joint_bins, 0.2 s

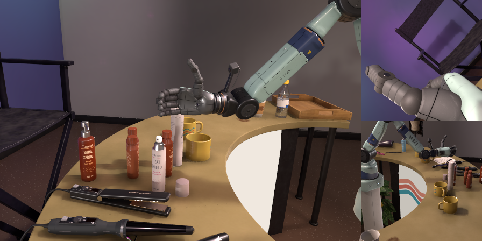R joints -32 34 8 105 141 57 -72, 430 515 273, -29 96 2, 96 29 6, 26, tips 111 33 68, 21 73 125, 4 74 125, -12 74 121, -33 82 109. Camera -118 918 426, 75 -60 -29, -62 -79 3

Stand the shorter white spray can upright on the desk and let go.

done
